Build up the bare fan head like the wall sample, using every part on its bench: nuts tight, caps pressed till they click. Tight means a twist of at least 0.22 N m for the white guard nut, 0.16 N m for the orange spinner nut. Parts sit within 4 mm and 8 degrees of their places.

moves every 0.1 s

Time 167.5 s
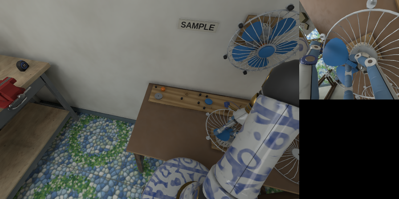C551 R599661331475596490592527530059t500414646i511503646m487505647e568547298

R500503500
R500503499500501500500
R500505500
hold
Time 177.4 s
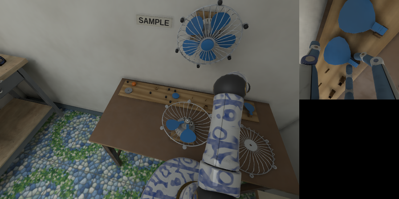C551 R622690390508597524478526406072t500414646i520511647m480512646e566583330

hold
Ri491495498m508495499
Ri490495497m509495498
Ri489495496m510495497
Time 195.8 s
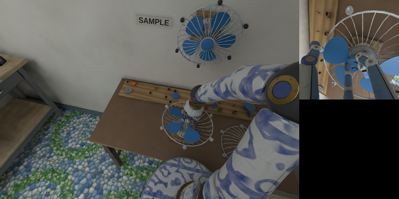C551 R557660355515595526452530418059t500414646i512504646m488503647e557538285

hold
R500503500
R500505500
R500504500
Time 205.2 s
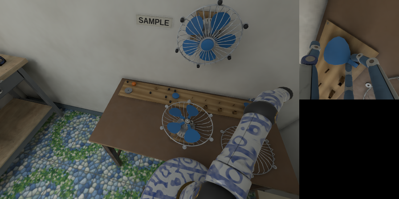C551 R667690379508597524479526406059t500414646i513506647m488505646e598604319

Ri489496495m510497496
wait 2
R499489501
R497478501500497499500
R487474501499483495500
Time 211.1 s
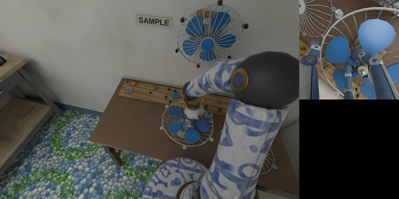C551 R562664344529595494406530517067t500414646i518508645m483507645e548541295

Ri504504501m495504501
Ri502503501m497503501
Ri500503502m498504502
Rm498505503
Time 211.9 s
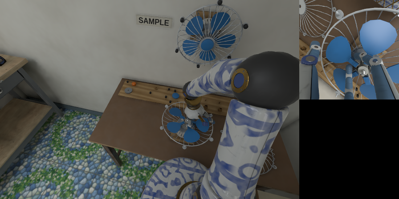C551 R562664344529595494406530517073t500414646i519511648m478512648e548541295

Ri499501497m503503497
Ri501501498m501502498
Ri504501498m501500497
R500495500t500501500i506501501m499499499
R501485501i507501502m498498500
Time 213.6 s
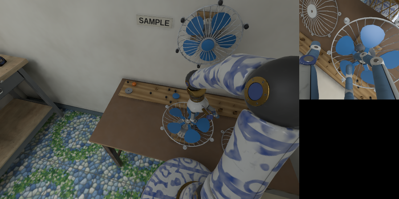C551 R562650344529596495406530517071t500415646i520511647m480511646e547537286

B512534501
B516544501
B519551501
B521557501
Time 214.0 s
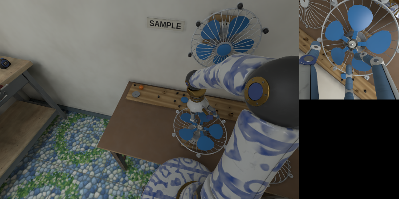C551 R562650344529596494406530517071t500415646i520511647m480511646e547537285

B522560501
B522561501
B522559501
B520554501
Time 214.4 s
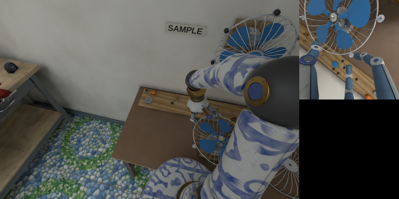C551 R562650344529595494406530517071t500415646i520511647m480511646e548537285

B518549501
B514539501
B510529500
B506517500
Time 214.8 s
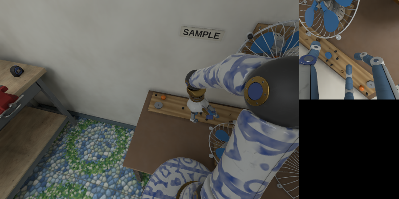C551 R562650344529595494406530517071t500415646i520511647m480511646e548537285

hold
hold
hold
hold
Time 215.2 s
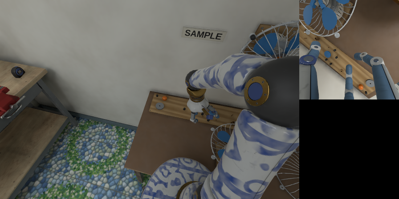C551 R562650344529595494406530517071t500415646i520511647m480511646e548537285

hold
hold
R491508510501503502500t500508501i515509500m485509500
R482518521502506504500t500513501
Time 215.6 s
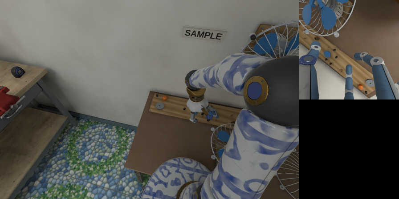C551 R562650345529596494406530517072t500415646i520511647m480511646e548537287

R475525530503508505500t500515500
R470527534504510506500t500515500
R467529537504511506500t500516500
R465531540504511507500t500517500m499501500
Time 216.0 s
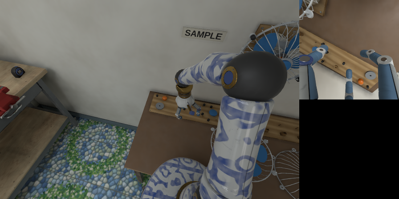C551 R550661358521598495407522531081t500434647i535520647m465520647e547546303

R465532540504511507500t500517500
R466532539504511507500t500514500
R466530539503511507500t500511500
R467529540503511507500t500502499i495497499m505497499
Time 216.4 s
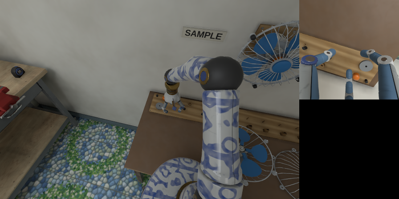C551 R533676377510599496413511548068t500455647i535520647m465520647e543560319

R469528539503511507500t500510498i485491496m515491496
R472525536503510507500t500503500i498499500m502499500
R478519527502508506500t500502500i505503501m495503501
R485513518502505504500
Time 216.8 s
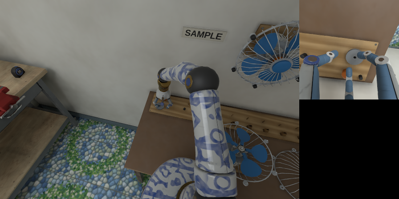C551 R521687391501600497421502561056t500460646i530517646m470517646e540576330

R493506509502503502500
R498502503
hold
hold
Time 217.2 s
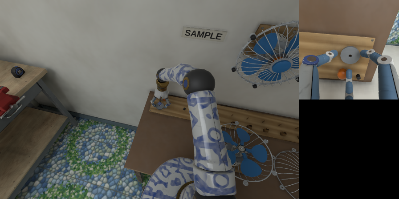C551 R519689394499600498422500563065t500459646i535520647m465520646e539578331

hold
hold
hold
R500499501
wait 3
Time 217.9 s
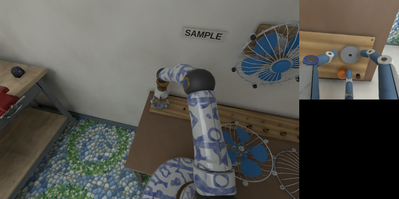C551 R519688394499600499422500563066t500459646i535520647m465520646e539578331

R498505498
R497509498
R498510498500499500500
R500509499
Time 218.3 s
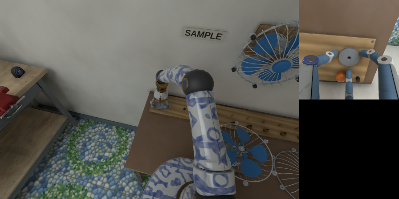C551 R518691394499600499422500563066t500459646i535520647m465520646e539580332

R500507499
R500505499
hold
hold
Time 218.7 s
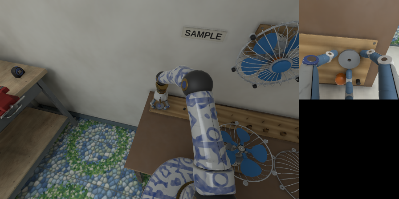C551 R518693393499600499422500562066t500459646i535520646m464521646e539581332

hold
Rt500505500i496498500m504498500
hold
hold
Rt500505500i496498500m504498500
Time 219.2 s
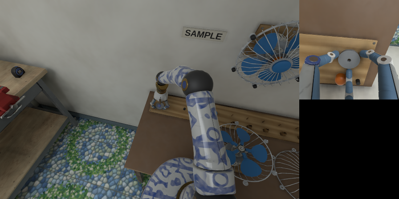C551 R518693393498600499422499562060t500463646i533519646m466519646e539581332

Ri496498500m504498500
Rt500505500i496498500m504498500
Rt500505500i496498500m504498500
Rt500499500i496498500m500500501
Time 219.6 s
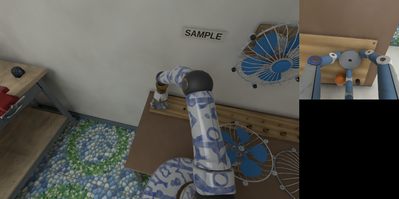C551 R518693393498600499422499562055t500467647i532519646m468518647e539581332

Rt500502499i496498499m504498499
hold
Rt500504499i496498499m504497499
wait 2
R501500499
R500497499
R500494499
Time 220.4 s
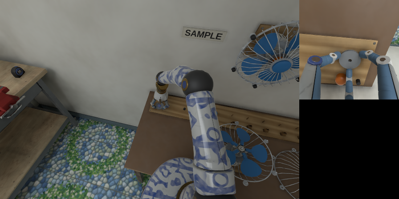C551 R518693393499600499422500562053t500468646i531518646m469518646e539580332

R499492499
hold
R500498500
hold
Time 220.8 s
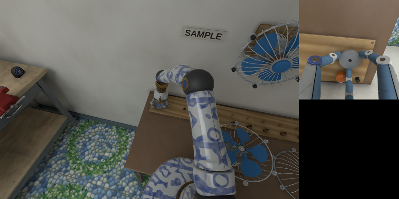C551 R518691393499600499422500562053t500468646i531518646m469518646e539579331

hold
R514499498500497500500
R529499497500493500500
R539498500500490501500
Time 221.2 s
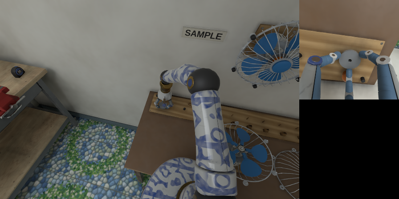C551 R524690392499600499419500558053t500468646i531518646m469518646e542578331

R542498503500487500500
R544497506500486500500
R544497507500486500500
R544497507500486500500
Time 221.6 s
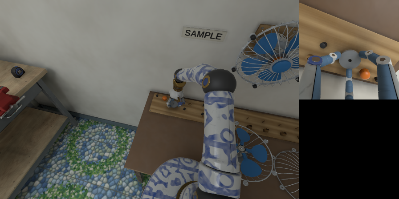C551 R542689394499600498409499541053t500468646i531518646m469518646e555578330

R543497507500487500500
R543497507501488500500
R542498507501488500500
R542497505500490500500
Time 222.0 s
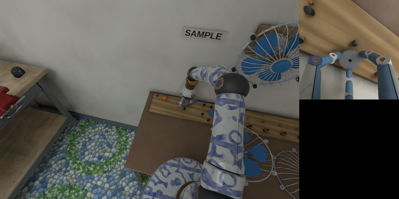C551 R561688397498600499403499523053t500468646i531518646m469518646e566581329

R540498503500492499500
R527505502500495499500
R513510501
R503510500
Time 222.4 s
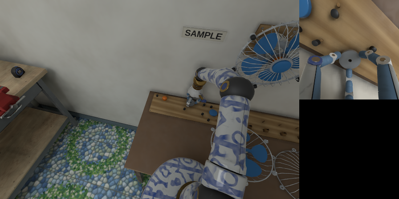C551 R573691398499600498401499515053t500468646i531518646m469518646e572585329

R501506500501500500500
R499504500
hold
R499503500i497497499m505499499
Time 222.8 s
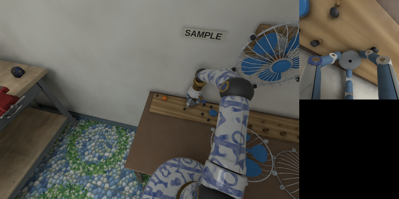C551 R573692398499600499401499515053t500468646i531518646m469518646e572586329

hold
hold
R501490496t500505499i492496499m508496498
R503479489t500508498i488494497m511493497
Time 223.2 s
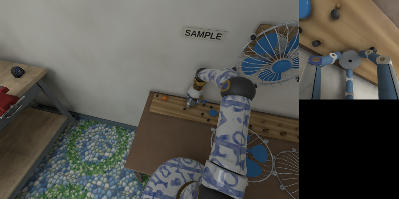C551 R573689397499600499401499515053t500468646i531518646m470518646e572584328

R507472473t500509498
R509472457500501500500
R511471449499502500500
R512470448
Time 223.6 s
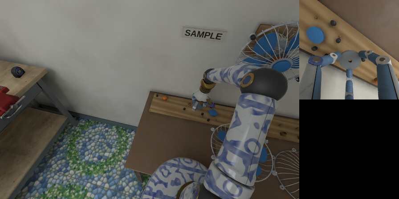C551 R577677379499600500401499517052t500469646i531518646m470518646e575567317

R514469450499502500500m511493497
R516468451
R519467453499502501500
R521466454
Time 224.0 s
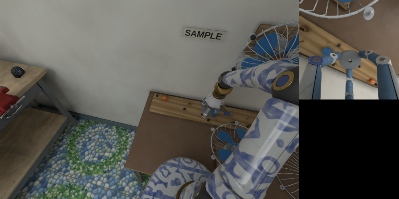C551 R584663359499600500402499519052t500469647i531518646m470518646e575550298

R524471454498502501500
R526478454
R528485451499502500500
R528490448
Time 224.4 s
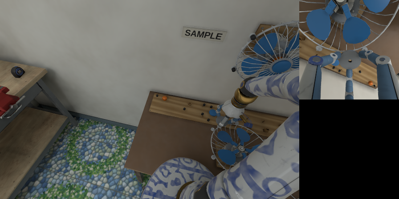C551 R596655338499600500402499521052t500469647i531518646m470518646e572541282

R527494446499501500500
R526497446
R525499447499501500500
R523500451499501500500
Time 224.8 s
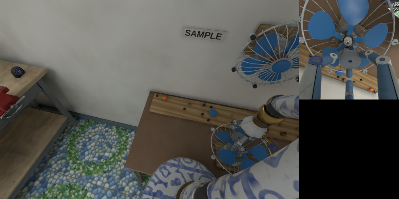C551 R605654318499600500403499522052t500469647i531518646m470518646e569536270

R516505466499501500500
R509509482
R504507494
hold
